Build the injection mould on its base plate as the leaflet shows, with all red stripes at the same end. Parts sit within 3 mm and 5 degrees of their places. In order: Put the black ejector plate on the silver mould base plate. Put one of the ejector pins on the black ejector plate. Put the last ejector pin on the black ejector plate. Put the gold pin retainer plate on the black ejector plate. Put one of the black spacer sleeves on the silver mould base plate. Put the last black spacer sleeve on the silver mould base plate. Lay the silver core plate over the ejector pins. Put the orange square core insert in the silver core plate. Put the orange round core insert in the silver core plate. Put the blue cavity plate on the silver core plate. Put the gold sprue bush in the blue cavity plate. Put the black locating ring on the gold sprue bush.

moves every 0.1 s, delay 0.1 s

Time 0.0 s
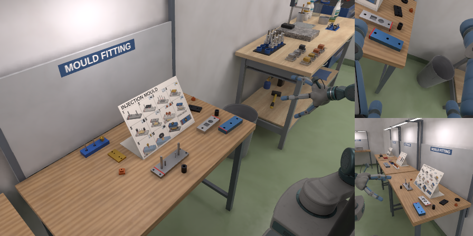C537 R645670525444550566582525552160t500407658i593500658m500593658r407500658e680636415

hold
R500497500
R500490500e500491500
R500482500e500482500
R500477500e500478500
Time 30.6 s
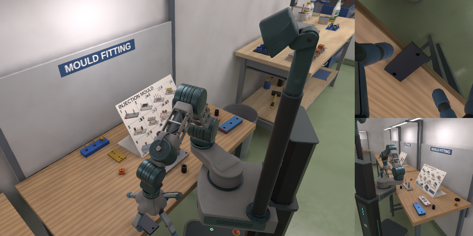C537 R478724398493600506434500425082t500452658i624500638m500553658r376500638e515625449

Rm500498500
Rt500508498i499500501m500490498r501500501
Rt500503500i501500500m500496500r501500500
Rt500506498i499500501m500488497r501500501
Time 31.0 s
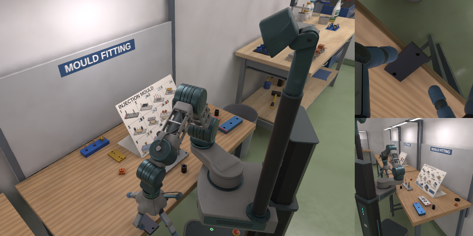C537 R478724398493600506434500425064t500460657i624500638m500543657r376500638e515625450

Rt500498500i501500500m500500501r499500499
Rt500498501m500502501
hold
hold
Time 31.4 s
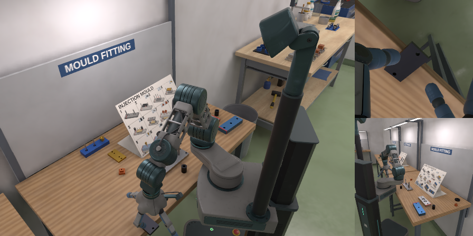C537 R478724398493600506434500425062t500459657i624500638m500541658r375500638e515625450

R500506500
R500512500
R500519500499500499500
R500524500
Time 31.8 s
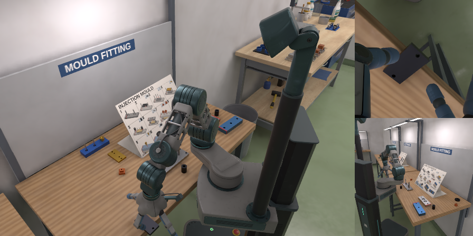C537 R478727398493600506434500425064t500459658i625500638m500542658r375500638e514626448

R500526500
R500525499
R500521500
R500515500
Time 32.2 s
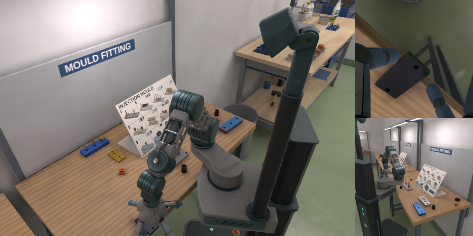C537 R478738398494600506434500425064t500459658i625500638m500542658r375500638e511630444

R500507500
R500502500
hold
Rt500506500m500494500
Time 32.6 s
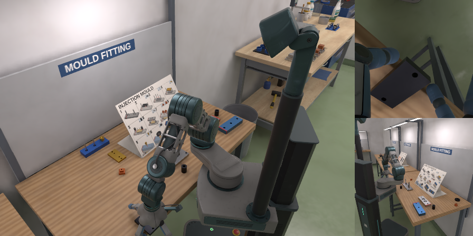C537 R478741398494600505434500425064t500459658i625500638m500542658r375500638e511631443

hold
Rt500506500m500494500
Rt500506500m500494500
Rt500506500m500494500
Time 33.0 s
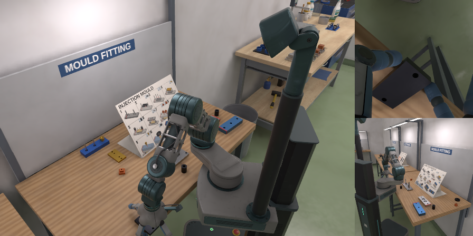C537 R478741398494600505434500425051t500465658i625500638m500535658r375500638e511631443

Rt500501500m500494500
Rt500504498m500495498r501500501
Rt500510496i497500503m500487495r503500503
Rt500515494i494500506m500480491r506500506
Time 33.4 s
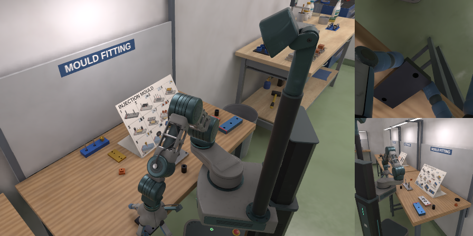C537 R478741398494600505434500425045t500468658i624500638m500532658r376500639e511631443

Rt500516494i493500506m500478490r507500506
Ri493500506m500478490r508500506
Ri493500505r507500505
Ri493500505r507500505
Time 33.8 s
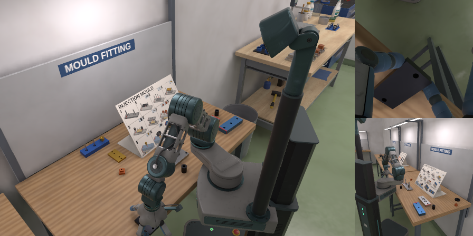C537 R478741398494600505434500425044t500469657i615500646m500532658r386500646e511631443

Ri493500505r507500505
Ri493500505r507500505
Ri493500505r507500504
Ri496500502r505500503
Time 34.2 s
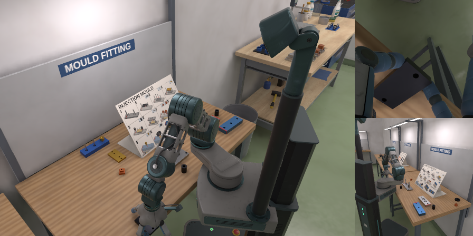C537 R478741398494600505434500425044t500469657i607500652m500532658r394500652e511631443

Ri500500499r504500502
Ri503500498r504500502
R500497500i501500499
R499494500i495500503r503500502
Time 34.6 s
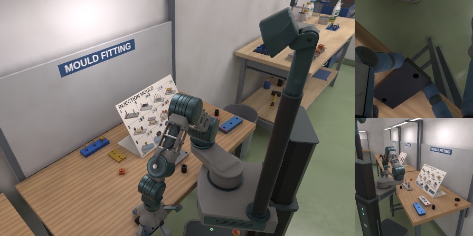C537 R478741398494600505434500425044t500469657i608500651m500532658r399500654e511631443

R499491501i496500502r503500501
R498489502i496500502m500478490
R497486503
R496485503i497500502r502500501
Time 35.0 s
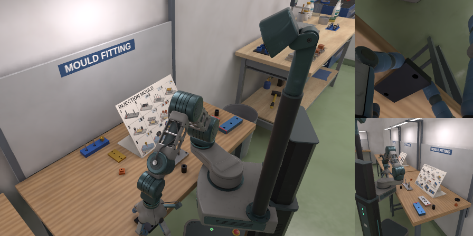C537 R477736399494600505434500425044t500469657i602500654m500532658r402500655e512629445

R495485504499500499500
R495486505
R493487506i500500499
R493488506
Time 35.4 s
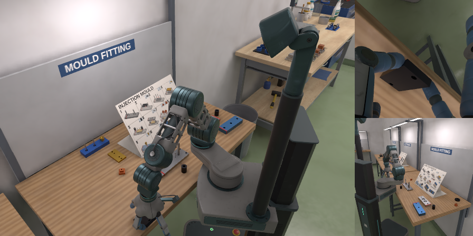C537 R475731401495600504434500425044t500469657i600500655m500532658r403500656e512627449

R492488507
R491489508500500499500i497500501
R490491509
R489492509499500500500
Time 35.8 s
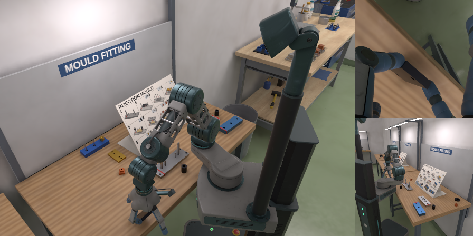C537 R471726404496600504434500425044t500469657i599500655m500532658r403500656e511625452

R489492509499500500500
R490494510
R489496510
R489497510
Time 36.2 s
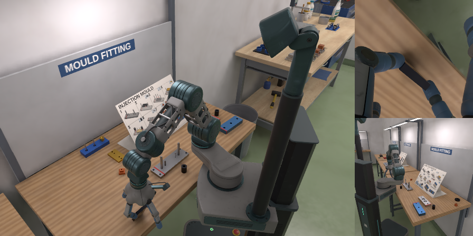C537 R467724408496600503434500425044t500469657i598500655m500532658r403500656e511625455

R488498511500500499500
R488499511
R488501511
R489501510500500500500e497504503
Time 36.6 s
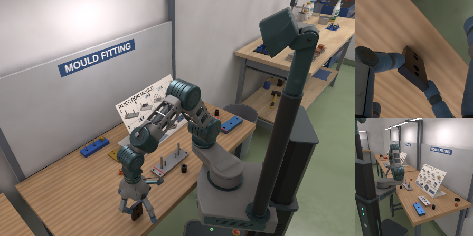C537 R461723413497600503434500425044t500469657i598500655m500532657r403500656e509625457

R489502510499500500500e497505504
R489504510
R488505510
R489507510500500499500
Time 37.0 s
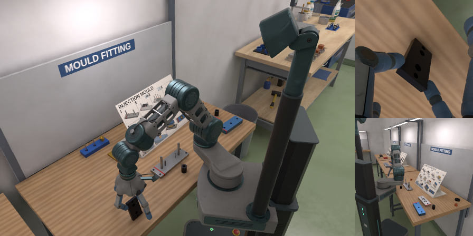C537 R456724417498600502434500425044t500469657i598500655m500532657r403500656e507626458

R490508509
R490509508
R491510508499500500500
R492511507
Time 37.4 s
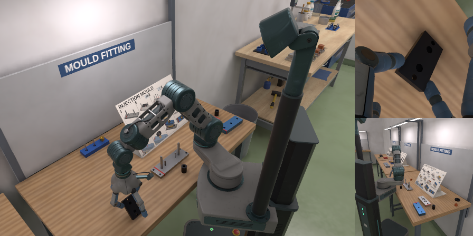C537 R452728421499600501434500425044t500469657i598500655m500532657r403500656e503628459

R492511507
R493511506500500499500
R493512506
R494512505
